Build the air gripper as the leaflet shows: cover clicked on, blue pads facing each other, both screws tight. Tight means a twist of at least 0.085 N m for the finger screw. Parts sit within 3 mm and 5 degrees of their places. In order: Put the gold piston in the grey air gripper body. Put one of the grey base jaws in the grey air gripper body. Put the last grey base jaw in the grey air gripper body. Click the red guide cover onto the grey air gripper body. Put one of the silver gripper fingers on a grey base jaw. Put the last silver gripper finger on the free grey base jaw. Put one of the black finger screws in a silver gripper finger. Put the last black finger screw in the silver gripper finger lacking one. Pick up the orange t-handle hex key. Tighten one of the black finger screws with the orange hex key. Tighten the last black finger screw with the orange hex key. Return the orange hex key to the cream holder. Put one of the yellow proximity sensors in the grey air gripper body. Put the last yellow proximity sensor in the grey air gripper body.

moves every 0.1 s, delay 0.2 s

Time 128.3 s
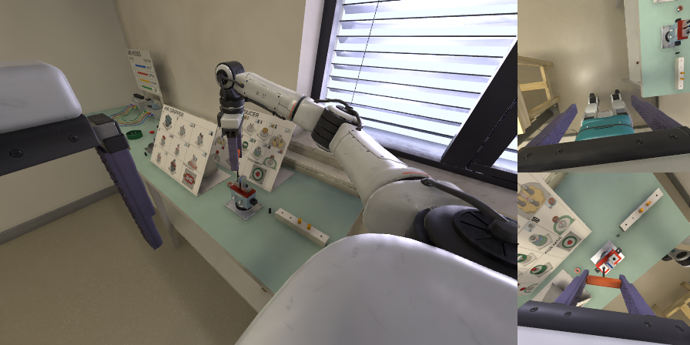C534 R482587389500600500504500400071e542540349 L460546271500600500564500576128e412495214 E450535

R500500500500448500500
R500500500500447500500e503494499
R500500500500447500500
R500499500500447500500
R500500500500447500500
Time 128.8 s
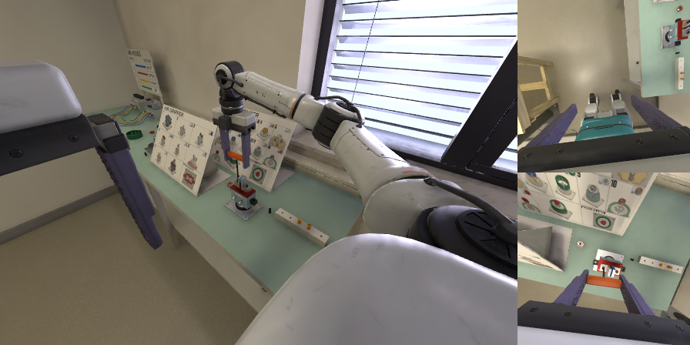C534 R482587389500600500587500450071e542538348 L460546271500600500564500576128e412495214 E450535

R500500500500447500500
R500500500500447500500
R500500500500448500500
R500500500500448500500
R500499500500447500500
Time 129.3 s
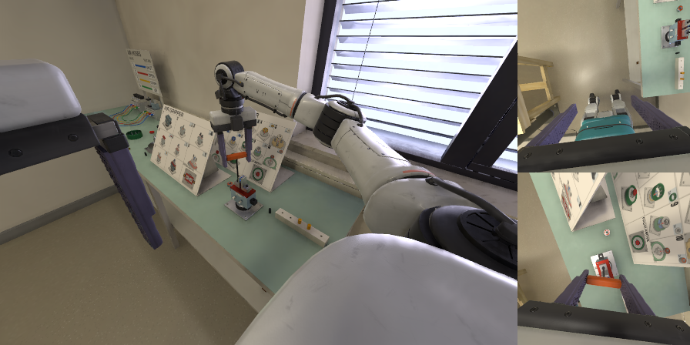C534 R482587389500600500588500548071e542537348 L460546271500600500564500576128e412495214 E450535

R500499500500447500500
R500500500499447500500
R500500500499447500500
R500500500500447500500
R500500500500447500500
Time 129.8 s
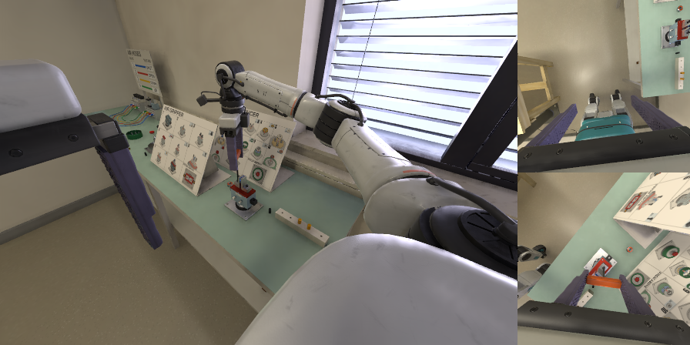C534 R482587389500600500505500600071e543537348 L460546271500600500564500576128e412495214 E450535

R500500500500447500500
R500500500500447500500
R500500500500447500500
R500500500500447499500
R500500500500447499500
